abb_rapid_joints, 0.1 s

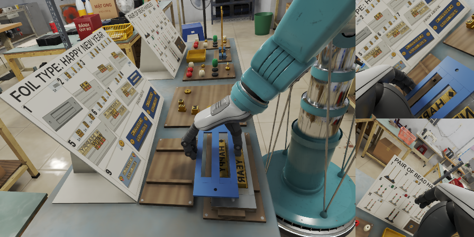R joints 42 8 -35 118 8 -114 38, 464 -89 320, 0 0 -100, 100 0 0, 96, tips 15 -12 123, 21 106 124, 4 106 125. L joints 11 86 -74 106 -25 -31 124, 270 484 47, 0 0 -100, -97 -25 0, 75, tips 15 -1 125, 21 -91 125, 4 -92 125. Torso joints 425. Base. Camera 170 821 379, 38 -73 -56, -92 -38 -13
T_ROB_R: MoveAbsJ [41.5,7.9,-34.8,117.8,8.1,-114.4,38.3], vmax, fine, tool0;
T_ROB_R: g_MoveTo 96.0;
T_ROB_R: Set_thumb [15.0,-11.9,123.1];
T_ROB_R: Set_index [21.2,105.6,124.3];
T_ROB_R: Set_middle [4.0,106.2,125.3];
T_ROB_L: MoveAbsJ [11.3,85.8,-74.5,105.8,-24.8,-30.7,124.3], vmax, fine, tool0;
T_ROB_L: g_MoveTo 75.4;
T_ROB_L: Set_thumb [15.1,-1.1,125.1];
T_ROB_L: Set_index [21.1,-91.3,125.5];
T_ROB_L: Set_middle [4.1,-91.8,125.5];
Set_torso [425.5];
Set_base [0.0,0.0,0.0];

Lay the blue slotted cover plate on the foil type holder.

T_ROB_L: MoveAbsJ [10.1,86.6,-74.9,107.1,-27.0,-31.9,126.6], vmax, fine, tool0;
T_ROB_L: g_MoveTo 60.7;
T_ROB_L: Set_thumb [15.3,-14.3,125.3];
T_ROB_L: Set_index [21.0,-83.7,125.8];
T_ROB_L: Set_middle [4.1,-87.3,125.2];
Set_base [-0.2,-0.1,0.0];
